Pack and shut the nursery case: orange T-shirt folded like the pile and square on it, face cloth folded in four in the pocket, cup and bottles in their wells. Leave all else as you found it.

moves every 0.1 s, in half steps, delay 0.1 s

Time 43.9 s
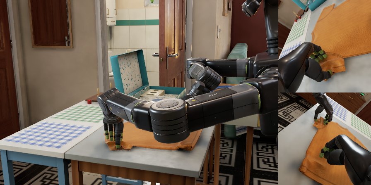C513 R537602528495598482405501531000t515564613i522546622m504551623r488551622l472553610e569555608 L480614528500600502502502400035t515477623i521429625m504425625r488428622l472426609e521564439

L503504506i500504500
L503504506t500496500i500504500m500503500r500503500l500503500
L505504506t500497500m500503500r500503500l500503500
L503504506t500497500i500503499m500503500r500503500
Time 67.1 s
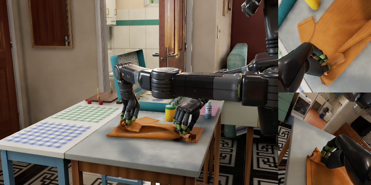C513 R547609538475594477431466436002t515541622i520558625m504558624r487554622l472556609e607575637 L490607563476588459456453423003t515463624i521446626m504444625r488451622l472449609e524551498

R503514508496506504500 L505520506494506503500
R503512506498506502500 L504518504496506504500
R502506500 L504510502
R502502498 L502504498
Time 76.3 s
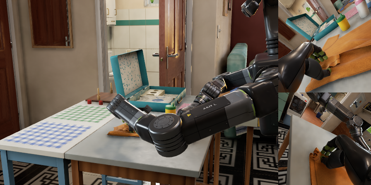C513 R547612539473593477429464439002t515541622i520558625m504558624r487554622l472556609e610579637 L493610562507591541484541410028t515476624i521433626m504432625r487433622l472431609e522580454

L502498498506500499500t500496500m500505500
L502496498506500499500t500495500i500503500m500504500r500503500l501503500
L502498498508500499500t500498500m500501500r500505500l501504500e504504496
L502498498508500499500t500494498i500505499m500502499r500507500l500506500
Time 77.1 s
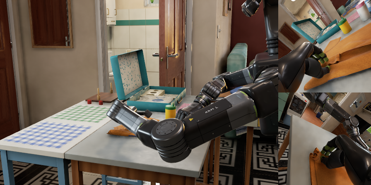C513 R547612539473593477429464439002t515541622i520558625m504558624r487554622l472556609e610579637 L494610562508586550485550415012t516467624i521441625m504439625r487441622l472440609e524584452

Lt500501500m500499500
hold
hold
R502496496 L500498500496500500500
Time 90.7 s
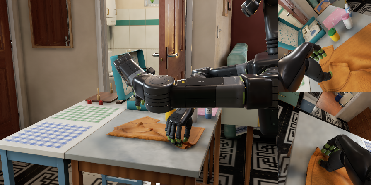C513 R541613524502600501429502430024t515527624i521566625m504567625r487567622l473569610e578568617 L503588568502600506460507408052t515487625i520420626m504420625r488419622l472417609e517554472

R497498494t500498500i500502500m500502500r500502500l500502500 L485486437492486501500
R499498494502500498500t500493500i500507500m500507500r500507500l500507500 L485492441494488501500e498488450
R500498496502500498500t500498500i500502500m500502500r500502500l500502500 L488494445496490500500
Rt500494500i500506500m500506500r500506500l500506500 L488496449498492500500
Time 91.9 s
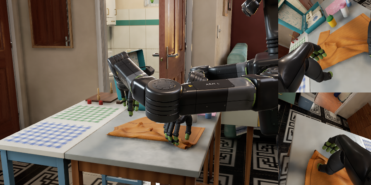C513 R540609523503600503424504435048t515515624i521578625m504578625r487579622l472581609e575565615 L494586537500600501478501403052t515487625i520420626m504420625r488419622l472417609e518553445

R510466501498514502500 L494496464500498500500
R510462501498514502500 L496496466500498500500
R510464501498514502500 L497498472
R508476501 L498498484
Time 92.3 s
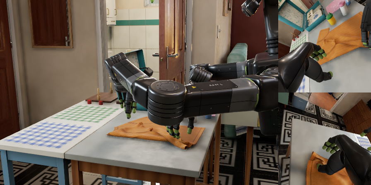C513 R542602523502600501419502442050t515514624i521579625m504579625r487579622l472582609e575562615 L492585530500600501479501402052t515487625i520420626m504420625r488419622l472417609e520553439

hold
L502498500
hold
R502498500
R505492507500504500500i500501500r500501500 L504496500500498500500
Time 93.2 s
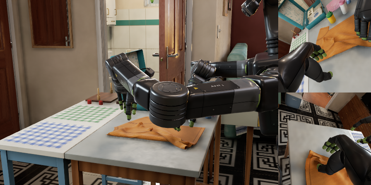C513 R544596528501600501413501450050t515514624i521579625m504579625r487580622l472582609e578558619 L493586527500600500484500401052t515487625i520420626m504420625r488419622l472418609e521553436

R507460564500518500500 L521500492500488502500
R506458566500520500500 L521500492500486502500m500501500
R506460568500522500500 L521498492500486500500
R504460570500524500500t500499500i500501500r500501500 L521498492500486500500r500501500l500501500
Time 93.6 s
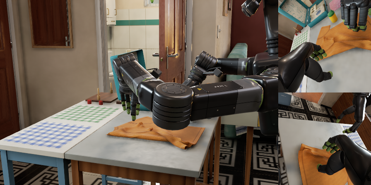C513 R545588541501600500407501462051t515514624i521579625m504580625r487580622l472583609e586553628 L497586525499600501492501400050t515486625i521421626m504420625r488420622l472418609e522552431

R502462574500526500500 L523500489498486500500
R499466579500526500500 L525502489498486500500t500499500i500501500m500501500
R499470581500526500500 L527502489500484500500
R493470583500526500500 L527502489500484500500
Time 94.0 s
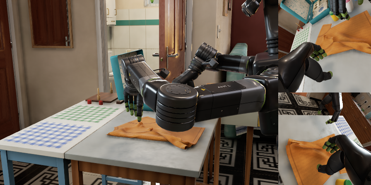C513 R544581556500600500402500479052t515513624i521580625m504580625r487581622l472583609e596550636 L502586523499600500502500400049t515485625i521421626m504421625r488421622l472419609e524552426

R488474586502526500500 L527502491500484500500e510490479
R478474587502526500500e547486523 L527502493500484500500
R474476586500526500500 L527506493500482500500
R471476584500528500500 L531506492500482500500
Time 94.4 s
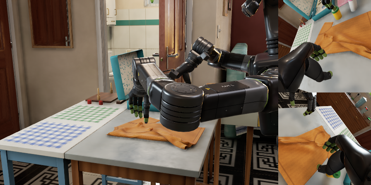C513 R541576573501600500400501498052t515513624i521580625m504580625r487581622l472583609e606547641 L507587521499600500514500401048t515485625i521421626m504422625r488421622l472419609e527550422

R469484582500528500500 L536510494500482500500
R469486580500526500500 L536508498500482500500
R469490580500526500500 L538510500500482500500
R472496576502526500500 L540514501500482500500
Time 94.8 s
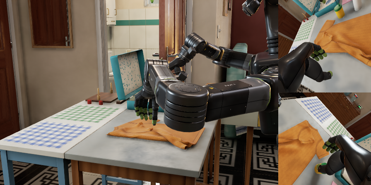C513 R534573590501600499401501516052t515513624i521580625m504580625r487581622l472583609e611547643 L513590521499600500527500404048t515485625i521421626m504422625r488421622l472419609e528550420

R476500569502526500500 L541516503502482500500
R477502563502524502500 L539518506502482500500
R477504559500524502500 L541518507500482500500
R478506553500522500500 L541520509500484500500
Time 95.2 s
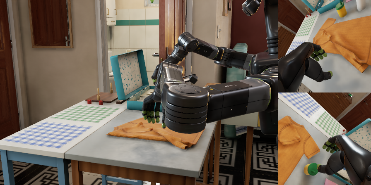C513 R529573604501600499406501534052t515513624i521580625m504580625r487581622l472583609e612547643 L521593521499600501539501408048t515485625i521421626m504422625r488421622l472419609e528551421

R481506548500520500500 L539520508500484500500
R486504536502514500500 L535522506500484500500
L531522507500484502500
L527522507500486502500
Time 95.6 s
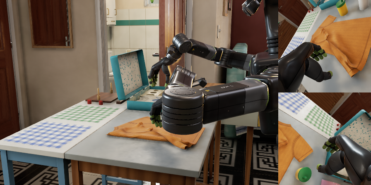C513 R525575613501600499411502545052t515513624i521580625m504580625r487581622l472583609e612548643 L529598523499600500549501413048t515485625i521421626m504422625r488421622l472419609e526554425

R502498498500500502500 L523522505502488500500
L523524505502488500500
L519524504500490500500
L517526504500490502500
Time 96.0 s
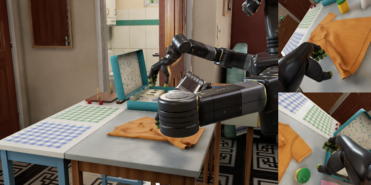C513 R525575613501600499411501545052t515513624i521580625m504580625r487581622l472583609e612548643 L533603525498600501557502418048t515485625i521421626m504422625r488421622l472419609e524558428

L515528504500492502500
L512530503500492500500
L511528505500492500500e494516515
L508520503e495510513
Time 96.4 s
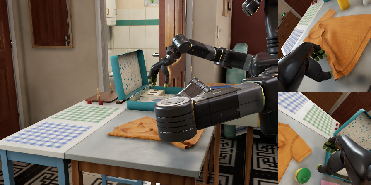C513 R525575613501600499411501545052t515513624i521580625m504580625r487581622l472583609e612548643 L535609526498600501562502421048t515485625i521421626m504422625r488421622l472419609e523562432

L504508502e497504506
hold
hold
hold
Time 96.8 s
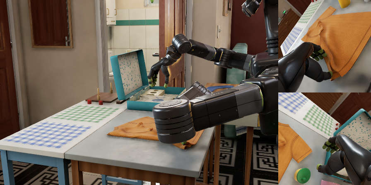C513 R525575613501600499411501545052t515513624i521580625m504580625r487581622l472583609e612548643 L536611526498600501563502422048t515485625i521421626m504422625r488421622l472419609e523563433

hold
L500502498
L498506496
L498508496502500500500
L498508496
L498508496
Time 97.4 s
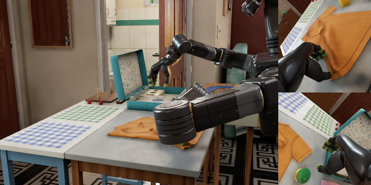C513 R525575613501600499411501545052t515513624i521580625m504580625r487581622l472583609e612548643 L535612526498600502563503422048t515485625i521421626m504422625r488421622l472419609e523564431

L496506496
L498502498
hold
hold
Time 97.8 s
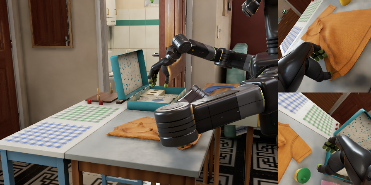C513 R525575613501600499411501545052t515513624i521580625m504580625r487581622l472583609e612548643 L535614525498600502563503422048t515485625i521422626m504422625r488421622l472419609e524564431

L502500500i499500500
L502502500
L500506500
L500506498i500500499
L500506498
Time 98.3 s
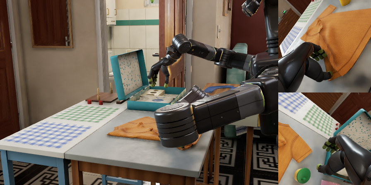C513 R525575613501600499411501545052t515513624i521580625m504580625r487581622l472583609e612548643 L535614526498600502563503422048t515485625i521422626m504422625r488421622l472419609e524564431

hold
hold
hold
Lr500504500l500503500
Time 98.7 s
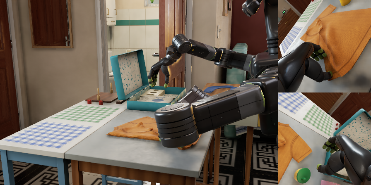C513 R525575613501600499411501545052t515513624i521580625m504580625r487581622l472583609e612548643 L535614526498600502563503422048t515485624i521422625m504422625r488421622l472419609e524564431

Lt500494500i500502501m500502500r500506500l500506500
L500504500t500490499i500504500m500503499
L498504500t500487498i500506500m500503499
L498504500t501489498i500506499m500504499r500503500l500503500
L500504500t501492499i500506500m500504500r500504500l500504500
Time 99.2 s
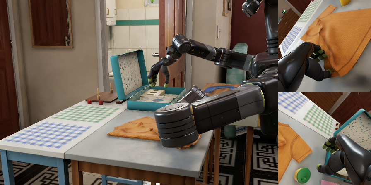C513 R525575613501600499411501545052t515513624i521580625m504580625r487581622l472583609e612548643 L534614526498600502563503422036t515476623i521426625m504425625r488427622l472425609e524565431

L500504500i500505500m500504500
Lt500496500i500505500m500504500r500504500l501503500
L500504500t500496500i500505500m500504500r500504500l501504500
L500506500t500496499i500505499
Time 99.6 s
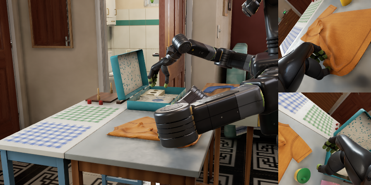C513 R525575613501600499411501545052t515513624i521580625m504580625r487581622l472583609e612548643 L534614527497600502563504422025t516470623i521430625m504430624r488431622l472429609e524565431

L500506500t500496499i500505499m500503500r500503500l500504500
L502506500t500496499i500505500m500503500r500503500l500503500
L502504500t500498500i500504500
L502504500t500498500i500504500m500502500r500502500l500502500
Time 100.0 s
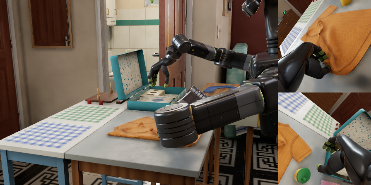C513 R525575613501600499411501545052t515513624i521580625m504580625r487581622l472583609e612548643 L533615527497600503563504422016t516465622i521434624m504433624r488435622l473433609e523565432

L500506500t500498500i500504500m500502500r500503500l500502500
Lt500497500m500502500l500502500
L502506500i500503500m500502500l500502500
Lt500497500i500503500m500503500r500502500l500503500
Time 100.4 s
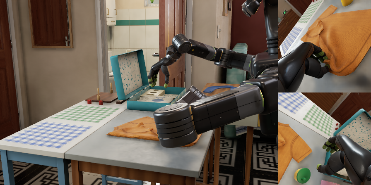C513 R525575613501600499411501545052t515513624i521580625m504580625r487581622l472583609e612548643 L533615528497600503563504422011t516463622i521437624m504436624r488438622l473436609e523565432

Li500503500r500502500
Lt500497500i500503500m500503500r500503500l500503500
Li500503500
Lt499500500m500502500r500503500l500502500
Ll500502500
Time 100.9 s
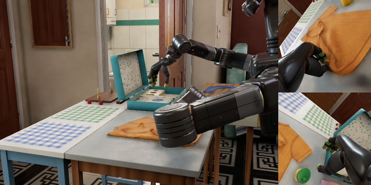C513 R525575613501600499411501545052t515513624i521580625m504580625r487581622l472583609e612548643 L533615528497600503563504423005t516461622i521440624m504440625r488443622l472441609e523565432

Li500503500m500501500r500502500l500502500
L502498498500500500500i500502500
L502502498t500498500i500503500m500501500l500501500
L504508498r500501500l500501500
L506508497498500498500t500499500m500501500
Lt500501500i500501500r500502500l500501500
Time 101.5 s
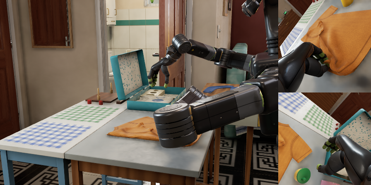C513 R525575613501600499411501545052t515513624i521580625m504580625r487581622l472583609e612548643 L532615528497600503563505423004t515460623i521442625m504441624r488444622l472442609e523565432

Lt500497499i500503499m500502500l500501500
L504506498t501495499i500504499
Lt501494498
L504504496m500501499l500501500
Lt501495498i500504499m500502499
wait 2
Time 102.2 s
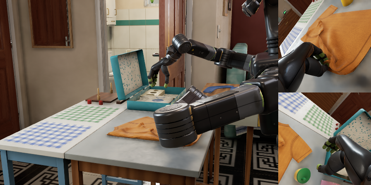C513 R525575613501600499411501545052t515513624i521580625m504580625r487581622l472583609e612548643 L533615528497600503563504423001t516459622i521443625m504444624r488446622l472444609e523565432

Lm500501500
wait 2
L504494498494498503500
L506486497491494505500
L508476499489492507500r500501500
L508470499489490509500
L510468499487488512500
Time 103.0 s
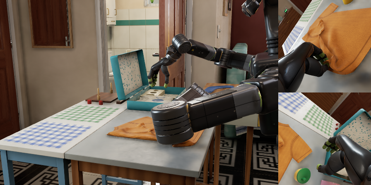C513 R525575613501600499411501545052t515513624i521580625m504580625r487581622l472583609e612548643 L533612527494600497566501425001t516459622i521443625m504444624r488446622l472444609e521563439

L512468499485488512500
L514470502485486512500
L515474506485486512500e485474578
L515476510483484512500e486460588
